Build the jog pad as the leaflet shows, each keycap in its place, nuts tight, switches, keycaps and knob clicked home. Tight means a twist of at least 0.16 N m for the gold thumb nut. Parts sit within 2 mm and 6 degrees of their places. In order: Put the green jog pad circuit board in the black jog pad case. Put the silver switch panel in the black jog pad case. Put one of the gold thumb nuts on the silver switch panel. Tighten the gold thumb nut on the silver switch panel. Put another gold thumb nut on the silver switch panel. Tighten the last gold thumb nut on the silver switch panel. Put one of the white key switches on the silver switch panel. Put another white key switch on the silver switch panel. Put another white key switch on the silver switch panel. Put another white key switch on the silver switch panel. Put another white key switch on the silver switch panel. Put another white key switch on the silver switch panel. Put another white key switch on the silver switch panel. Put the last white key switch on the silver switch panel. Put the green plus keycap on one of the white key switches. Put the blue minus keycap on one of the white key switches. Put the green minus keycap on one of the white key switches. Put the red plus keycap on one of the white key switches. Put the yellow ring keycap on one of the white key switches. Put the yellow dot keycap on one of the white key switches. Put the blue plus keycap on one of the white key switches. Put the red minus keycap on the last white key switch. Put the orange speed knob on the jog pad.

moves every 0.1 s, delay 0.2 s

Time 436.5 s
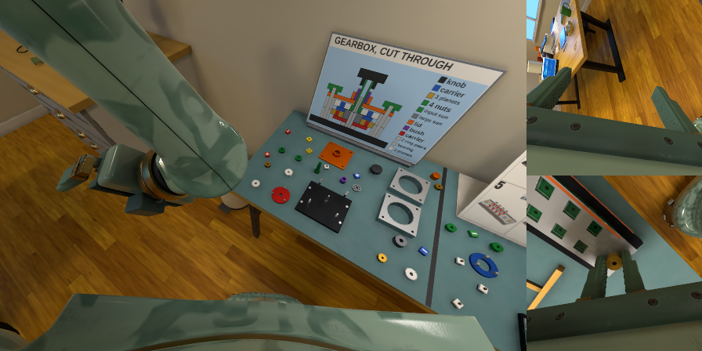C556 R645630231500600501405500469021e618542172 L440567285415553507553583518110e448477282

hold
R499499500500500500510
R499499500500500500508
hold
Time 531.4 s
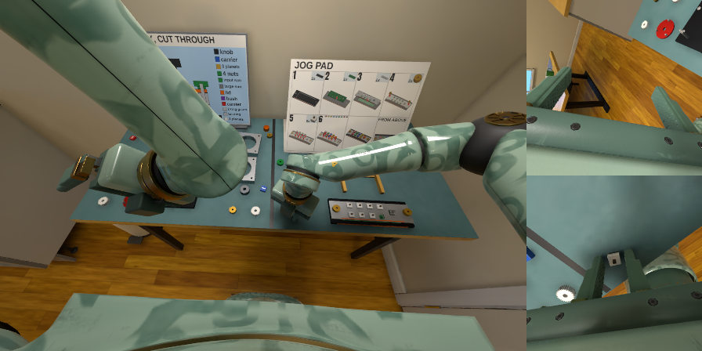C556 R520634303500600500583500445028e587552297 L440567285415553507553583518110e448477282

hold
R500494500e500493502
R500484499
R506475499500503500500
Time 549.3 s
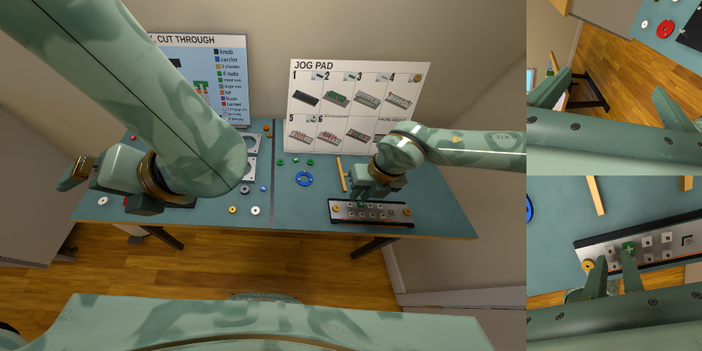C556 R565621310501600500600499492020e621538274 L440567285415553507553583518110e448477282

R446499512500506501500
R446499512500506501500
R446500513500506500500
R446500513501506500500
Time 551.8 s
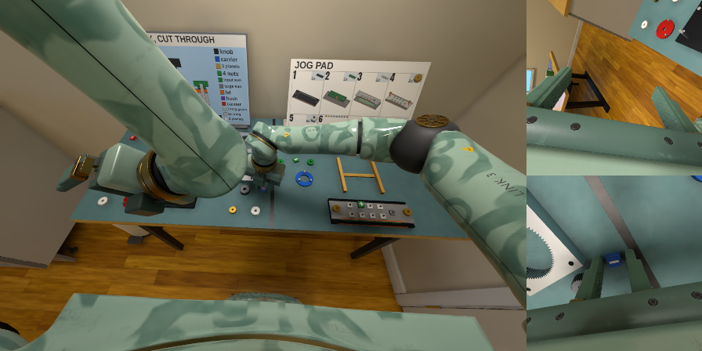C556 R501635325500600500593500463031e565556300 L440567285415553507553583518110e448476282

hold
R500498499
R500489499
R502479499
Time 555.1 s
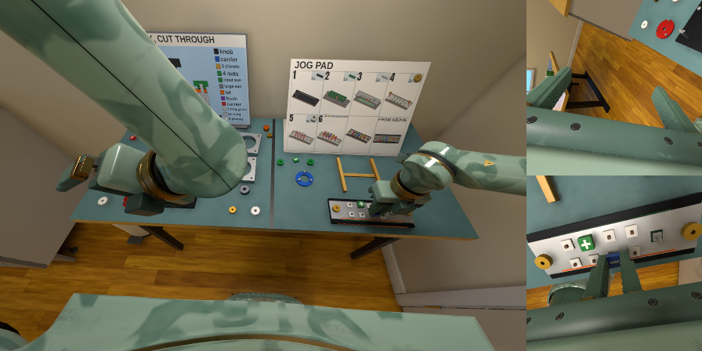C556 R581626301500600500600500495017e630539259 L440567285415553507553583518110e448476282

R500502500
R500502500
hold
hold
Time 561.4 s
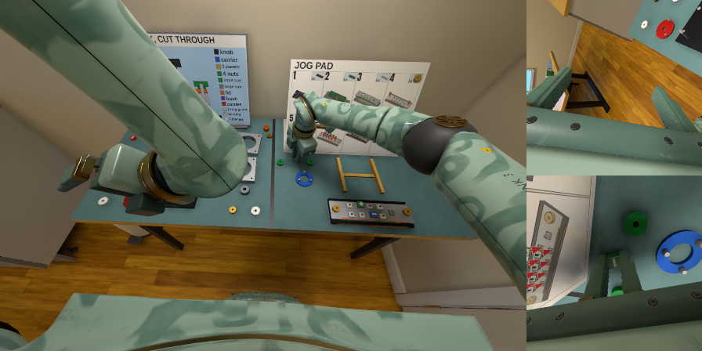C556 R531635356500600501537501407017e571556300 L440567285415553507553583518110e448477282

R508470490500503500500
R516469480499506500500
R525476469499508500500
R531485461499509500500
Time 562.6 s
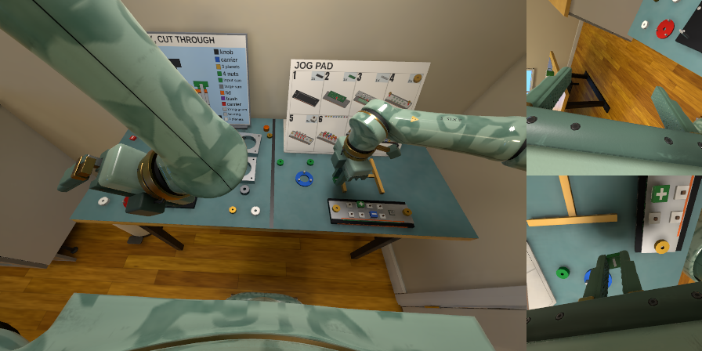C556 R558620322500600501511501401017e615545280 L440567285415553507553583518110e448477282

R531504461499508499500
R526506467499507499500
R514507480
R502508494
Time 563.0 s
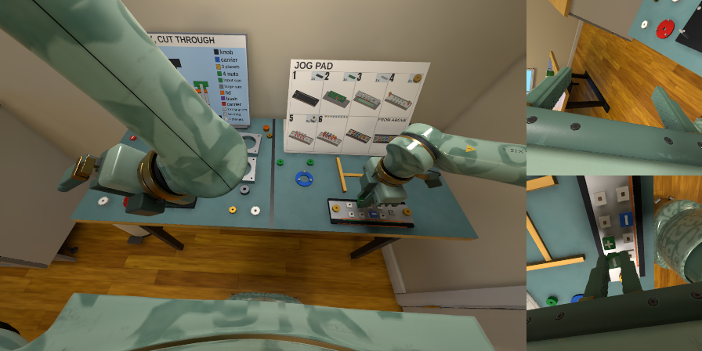C556 R572621305500600501498501400017e628544263 L440567285415553507553583518110e448477282

R496509500
R496509501
R497505500
R499501500
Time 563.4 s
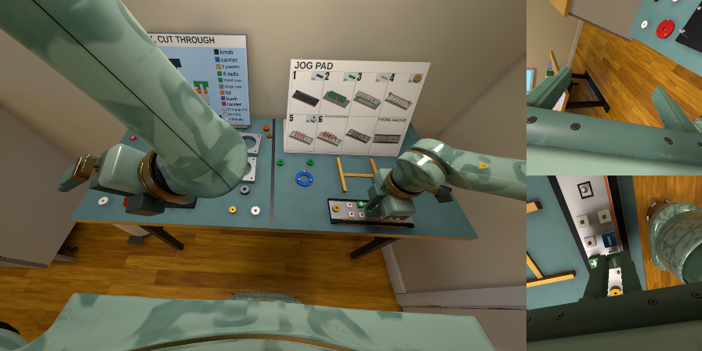C556 R575624300501600500495500400017e630546259 L440567285415553507553583518110e448477282

hold
hold
R499503500500500501500e499498502
R498506501
R497507501
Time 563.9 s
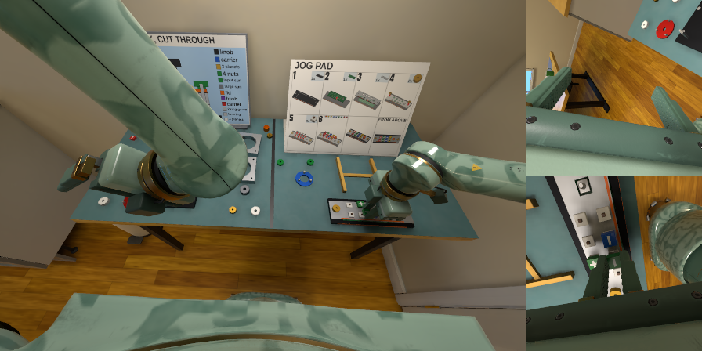C556 R574625300500600500495500400017e629546260 L440567285415553507553583518110e448477282

R497506500
R499504499
R500503500
hold
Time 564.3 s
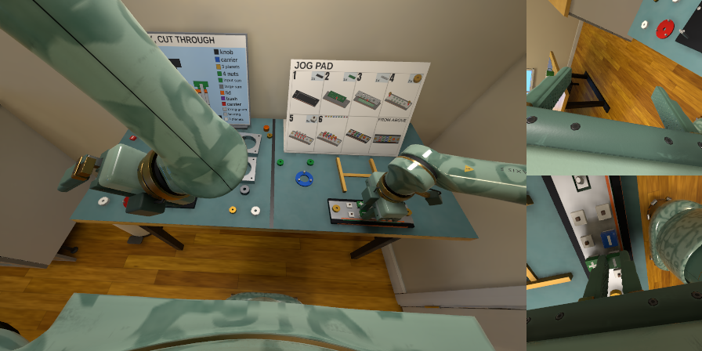C556 R573628301500600500495500400017e629547261 L440567285415553507553583518110e448477282

hold
hold
R501503500
R500505500
R500507500
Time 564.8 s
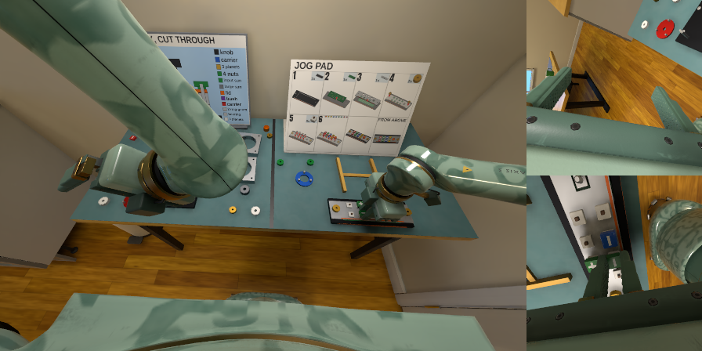C556 R573629301500600500495500400017e629547262 L440567285415553507553583518110e448477282

R500507501
hold
hold
R500505500
R500502500
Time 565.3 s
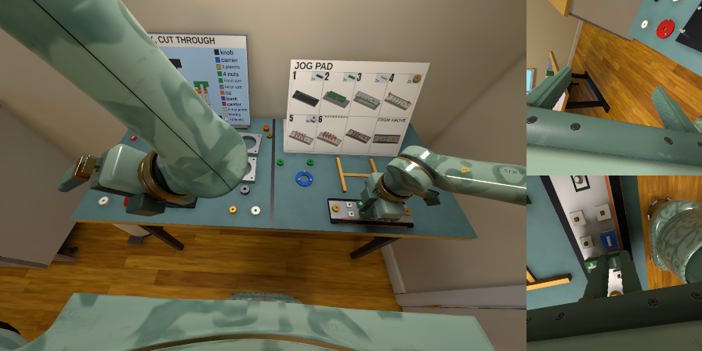C556 R574629301500600500495500400017e629547262 L440567285415553507553583518110e448477282

R500500500
R500498501
hold
hold
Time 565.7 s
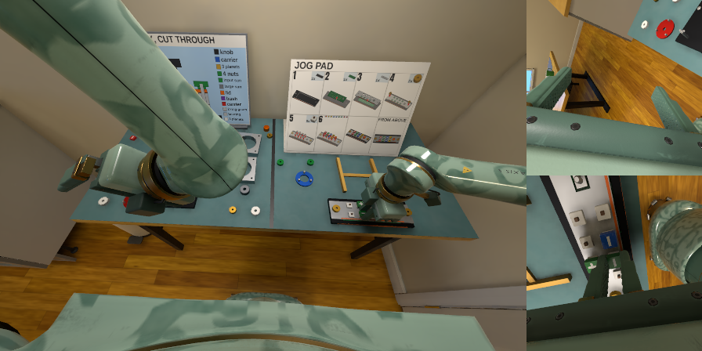C556 R573629301500600500495500400017e629547261 L440567285415553507553583518110e448477282

R500498501501501500510
R500498501501501500503
R500498500500500500500
hold
hold
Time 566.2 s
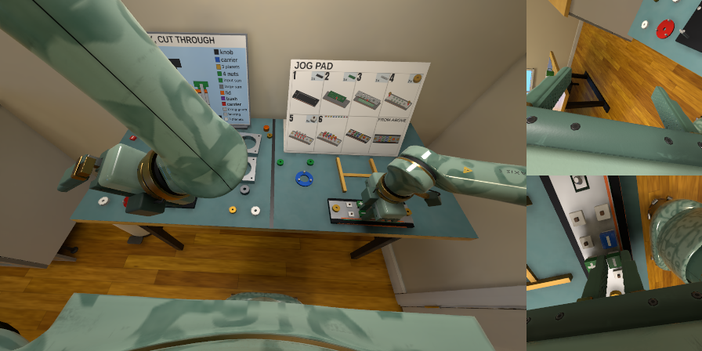C556 R573628301500600500494500400020e629547261 L440567285415553507553583518110e448477282

hold
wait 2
R500487500
R498477500500499500500
R486479501500494500500
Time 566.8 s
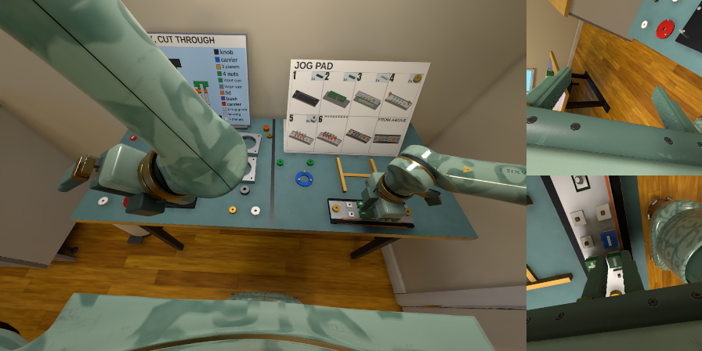C556 R573628301500600500494500400020e629547261 L440567285415553507553583518110e448477282

R473488503500488500500
R464495504500485500500
R462498505500484499500e478500533
R469499503500487499500
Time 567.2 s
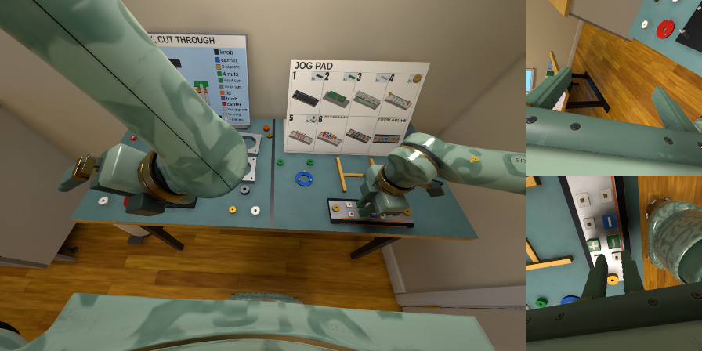C556 R568621302500600500503500400020e627545265 L440567285415553507553583518110e448477282

R478499502500490500500
R488499501
hold
hold
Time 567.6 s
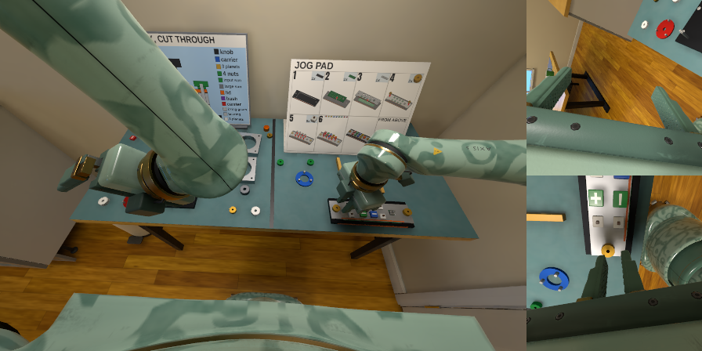C556 R555620303501600500522500402020e619545276 L440567285415553507553583518110e448477282

hold
B500501500
B502505502
B506511506
B510517509
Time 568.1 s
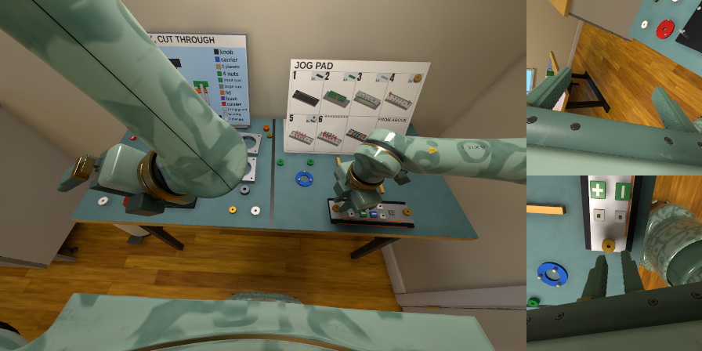C556 R554620304500600500523500403020e618545277 L440567285415553507553583518110e448477282

B513523511
B515528514
B518532516
B520537518
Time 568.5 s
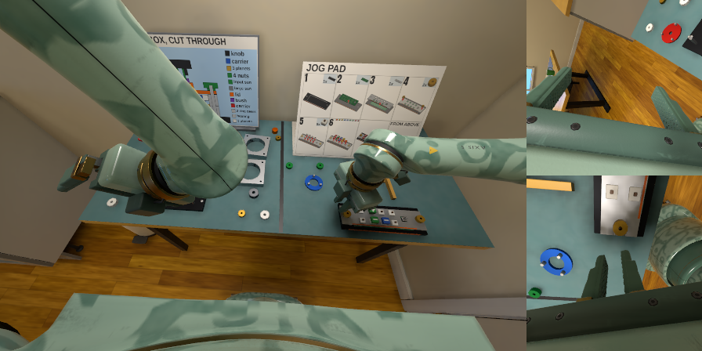C556 R554620304500600500523500403020e618545276 L440567285415553507553583518110e448477282

B522542520
B524545522
B526547524
B527549525
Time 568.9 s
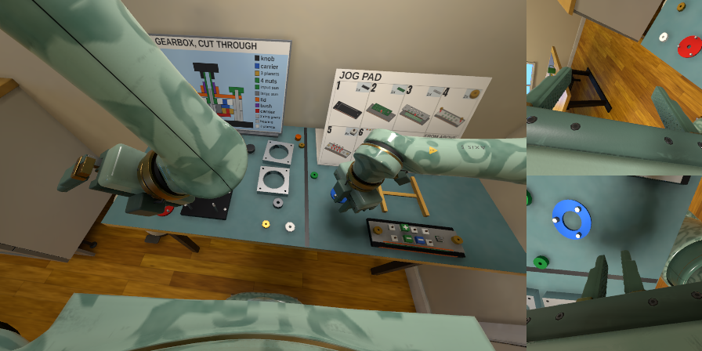C556 R554620304500600500523500403020e618545276 L440567285415553507553583518110e448477282

B527550525
B527550525
B528551525
B527550525
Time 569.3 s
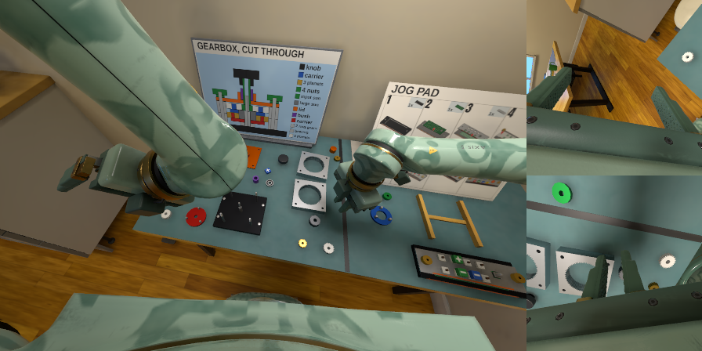C556 R554620303500600500523500403020e618545276 L440567285415553507553583518110e448477282

B526548524
B525546523
B523543521
B521539519
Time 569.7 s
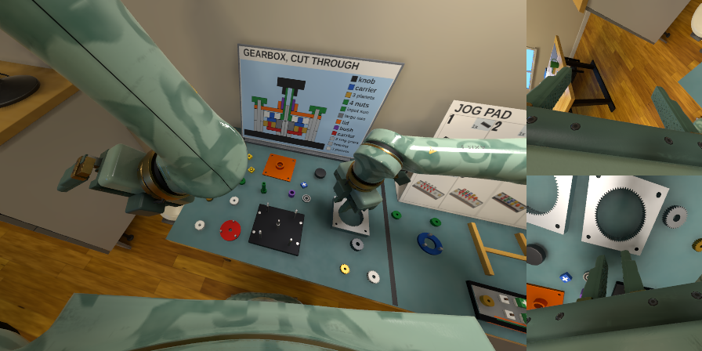C556 R554620303500600500523500403020e618545276 L440567285415553507553583518110e448477282

B519534517
B516529515
B513525513
B511519510
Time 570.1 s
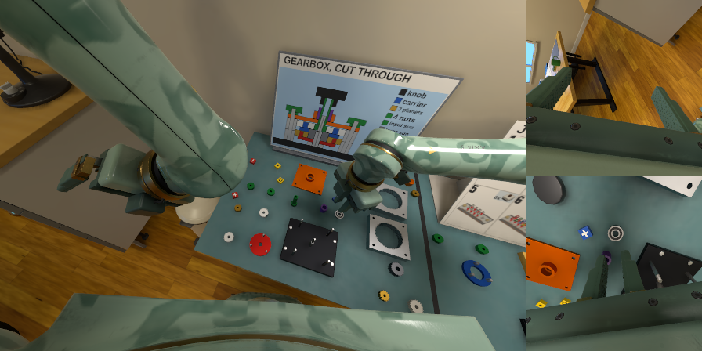C556 R554620303500600500523500403020e619545276 L440567285415553507553583518110e448477282

B508513506
B504507503
hold
hold
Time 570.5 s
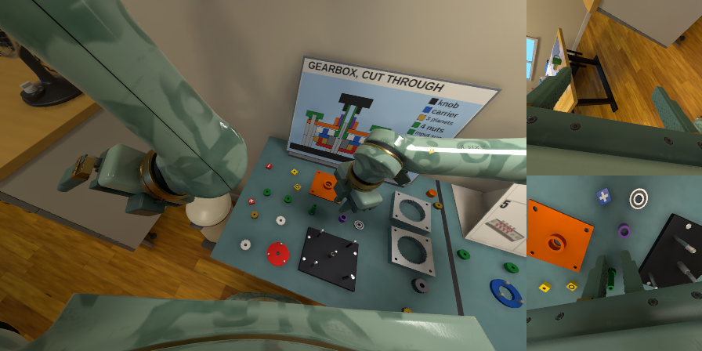C556 R554620303500600500523500403020e619545276 L440567285416553507553583518110e449477282

hold
hold
R486500502
R470499504
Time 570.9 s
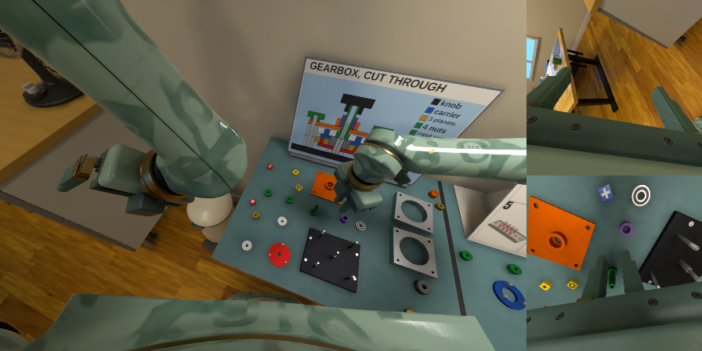C556 R554620304500600500523500403020e618545277 L440567285415553507553583518110e448477282

R455499506
R447500507
R443500508
R443499509500500500500
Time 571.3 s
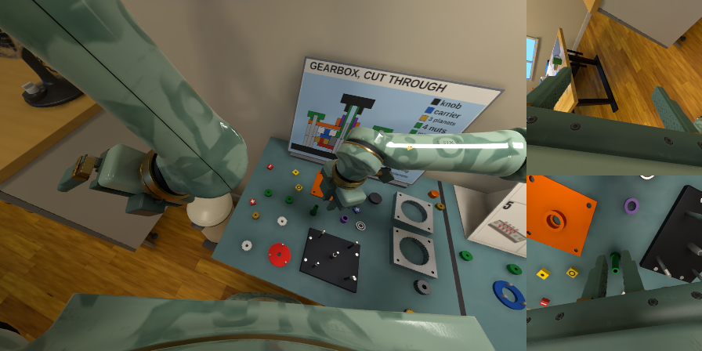C556 R543620305500600500523500403020e610547284 L440567285415553507553583518110e448477282

R442499509
R441500508e445503520
R442501508
R445501508
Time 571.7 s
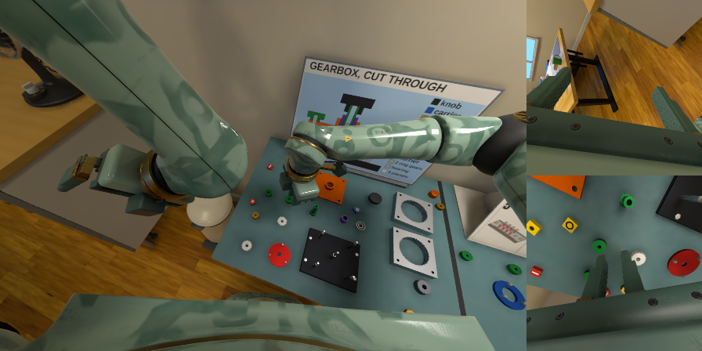C556 R519620309501600500523500403020e588551296 L440567285415553507553583518110e448477282

R456503506
R471505504
R486504503500500501500
hold
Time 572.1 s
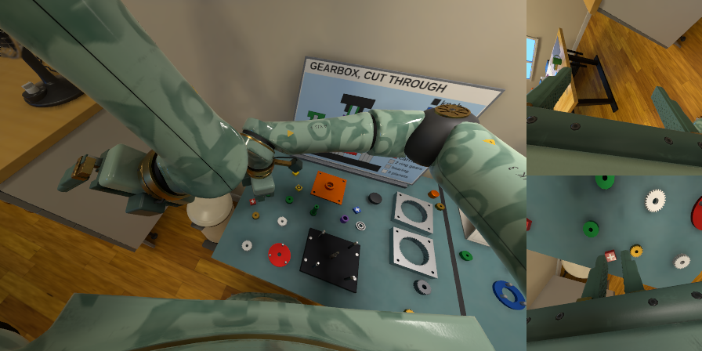C556 R496621312501600500523500403020e567552301 L440567285415553507553583518110e448477282

R500500500
hold
hold
hold
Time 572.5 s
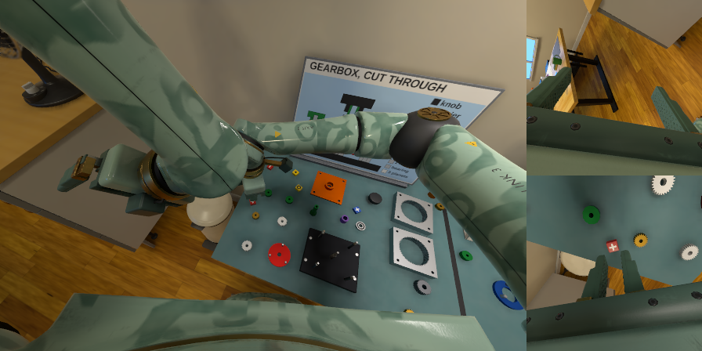C556 R493622313500600500523500403020e563553301 L440567285415553507553583518110e448477282

R500500501
hold
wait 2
R499508500500498500511
R498517501500496500500
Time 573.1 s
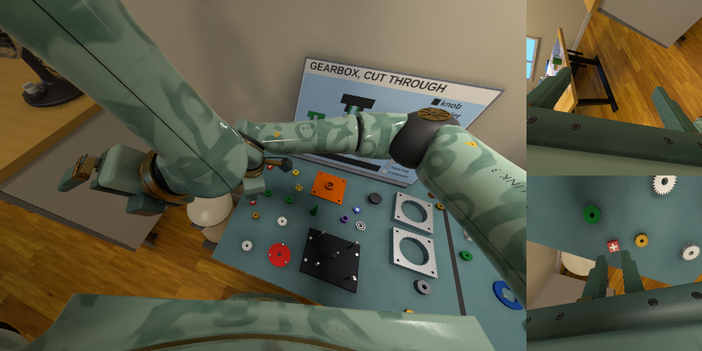C556 R493622313500600500523500403020e563553301 L440567285415553507553583518110e448477282

R499522500
R499522500501498500500
R499519500
R500514500500499500500
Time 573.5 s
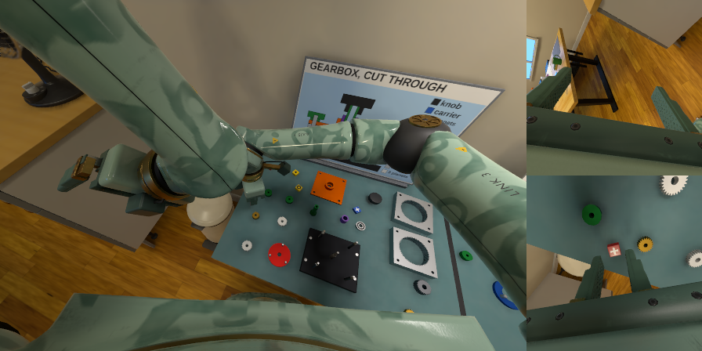C556 R492628314500600499526499404031e562557300 L440567285415553507553583518110e448477282

R501508500
R501503500
hold
hold
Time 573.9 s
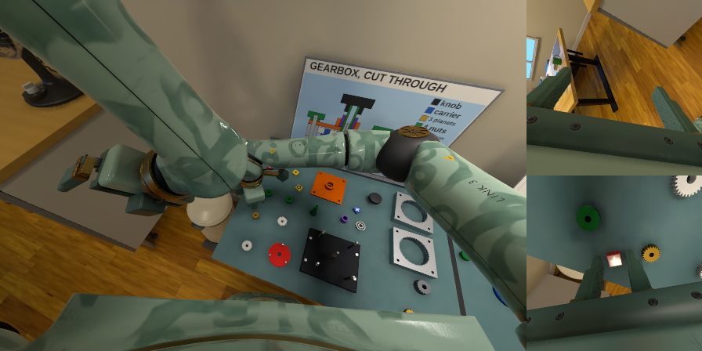C556 R492635314500600500528500404031e560560299 L440567285415553507553583518110e448477282

R500499500500500500469
hold
hold
hold
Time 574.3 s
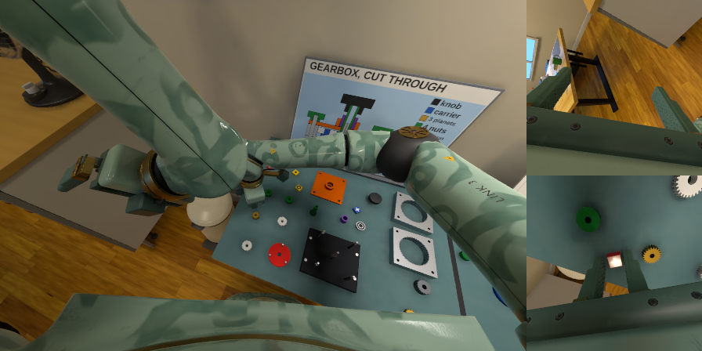C556 R492635314500600500528500404018e561560299 L440567285415553507553583518110e448477282

R499498499
R500489499
R502478499
R514470497500502500500
R528469493500504500500
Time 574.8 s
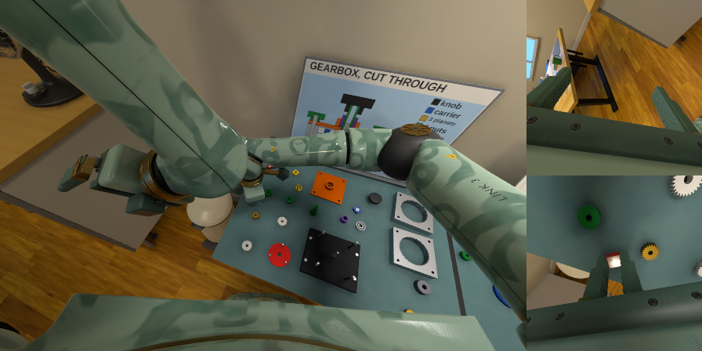C556 R492632314500600500528500404017e561559299 L440567285415553507553583518110e448477282

R543475491500504500500
R552483490500504499500
R555490489499505499500
R556494488499505499500
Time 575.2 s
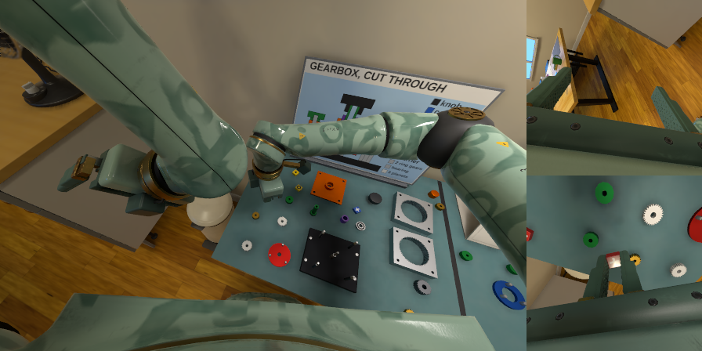C556 R505621311499600501524501403017e573552300 L440567285415553507553583518110e448477282

R555496488499505499500
R556496488499505499500
R556496488500505500500
R557497488500505500500
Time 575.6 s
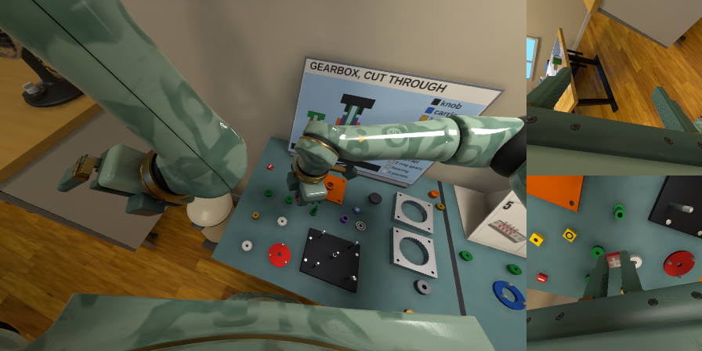C556 R528618306500600500516500401017e596549293 L440567285415553507553583518110e448477282

R556497489500505499500e544488463
R555497489499504499500
R555497489499504499500
R557497488500505500500
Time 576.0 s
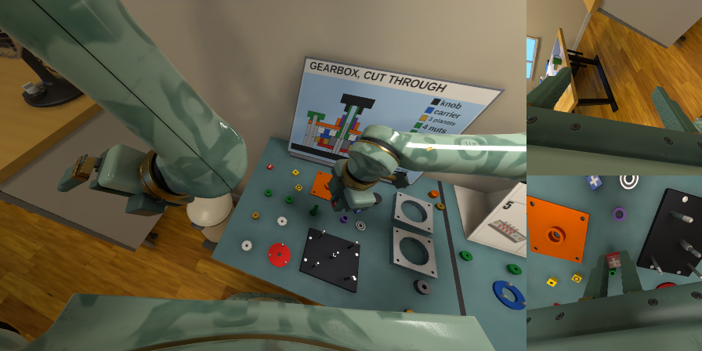C556 R552616302500600501509501400017e616545279 L440567285415553507553583518110e448477282

R555497487500505500500
R555497485500505499500
R553496482500505499500
R553496479500505499500
